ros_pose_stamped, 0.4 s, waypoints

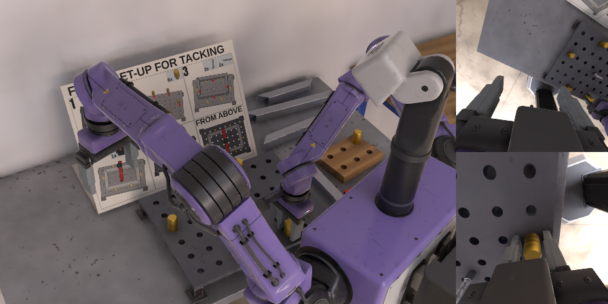R 328 -97 63, 0 0 -100, -99 13 0, 38. L 518 275 376, 0 0 -100, 0 -100 0, 94. Base. Camera -244 767 1226, 50 -55 -66, -72 -69 3
right_pose: {position: {x: 0.3280, y: -0.0969, z: 0.0634}, orientation: {x: 0.659, y: -0.752, z: 0.000, w: 0.001}}
right_gripper: {position: 0.0384}
left_pose: {position: {x: 0.5182, y: 0.2752, z: 0.3756}, orientation: {x: -1.000, y: 0.000, z: -0.001, w: 0.000}}
left_gripper: {position: 0.0940}
base: {forward: 0.0000, left: 0.0000, turn_left: 0.000}

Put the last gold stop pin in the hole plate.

right_pose: {position: {x: 0.3281, y: -0.0970, z: 0.0761}, orientation: {x: 0.659, y: -0.752, z: 0.000, w: 0.002}}
left_pose: {position: {x: 0.5187, y: 0.2757, z: 0.3763}, orientation: {x: -1.000, y: 0.000, z: -0.001, w: 0.000}}
base: {forward: 0.0000, left: 0.0001, turn_left: 0.000}
